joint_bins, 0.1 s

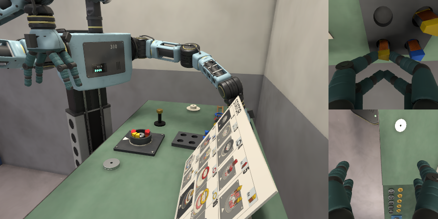R joints 110 78 -75 123 113 -115 23, 341 -304 321, 0 0 -100, 88 47 0, 112, tips 19 -66 131, 19 66 131, -19 66 131, -19 -66 131. L joints 87 20 -109 50 79 -60 -28, 690 228 58, 37 16 -91, -41 91 0, 13, tips 19 15 130, 19 -14 131, -19 -4 127, -19 7 127. Torso joints 729. Base. Camera 948 -501 451, -65 68 -35, 72 69 0

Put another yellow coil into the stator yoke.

128 128 128 128 128 128 128 255 128 128 128 128 128 128 128 128 128 128 128 128 128 129 128 129 128 128 128 1 128 128 128 128 128 128 128 128 128 128 128 128 128 128 128 128
